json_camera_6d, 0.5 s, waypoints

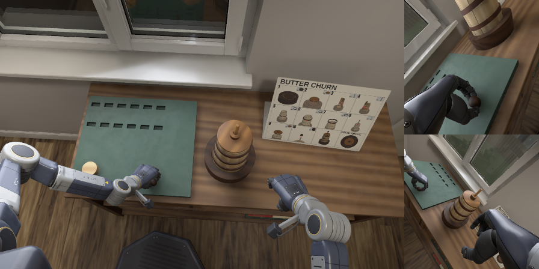R 213 178 838, 0 38 93, -32 -88 36, 29, tips 15 17 124, 15 77 125, 6 44 74, -10 40 66, -21 39 59. L -201 191 1173, 0 39 92, -55 77 -32, 19, tips 15 -29 124, 24 -64 125, 6 -61 125, -10 -43 56, -22 -42 51. Base. Camera 1195, 0 -39 -92
{"right": {"position": [0.213, 0.178, 0.838], "rotation": [-0.947, 0.298, -0.122, -0.322, -0.876, 0.359], "gripper": 0.029, "thumb": [0.015, 0.017, 0.124], "index": [0.015, 0.077, 0.125], "middle": [0.006, 0.044, 0.074], "ring": [-0.010, 0.040, 0.066], "little": [-0.021, 0.039, 0.059]}, "left": {"position": [-0.201, 0.191, 1.173], "rotation": [0.833, 0.510, -0.215, -0.554, 0.767, -0.324], "gripper": 0.019, "thumb": [0.015, -0.029, 0.124], "index": [0.024, -0.064, 0.125], "middle": [0.006, -0.061, 0.125], "ring": [-0.010, -0.043, 0.056], "little": [-0.022, -0.042, 0.051]}, "base": [0.000, 0.000, 0.000]}

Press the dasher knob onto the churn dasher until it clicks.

{"right": {"position": [0.213, 0.178, 0.838], "rotation": [-0.947, 0.298, -0.122, -0.322, -0.876, 0.359], "gripper": 0.029, "thumb": [0.015, 0.016, 0.124], "index": [0.015, 0.077, 0.125], "middle": [0.006, 0.044, 0.074], "ring": [-0.010, 0.040, 0.066], "little": [-0.021, 0.039, 0.059]}, "left": {"position": [-0.201, 0.175, 1.136], "rotation": [0.833, 0.510, -0.215, -0.554, 0.767, -0.324], "gripper": 0.003, "thumb": [0.016, -0.046, 0.119], "index": [0.022, -0.055, 0.122], "middle": [0.006, -0.053, 0.122], "ring": [-0.010, -0.044, 0.055], "little": [-0.021, -0.041, 0.051]}, "base": [0.000, 0.000, 0.000]}
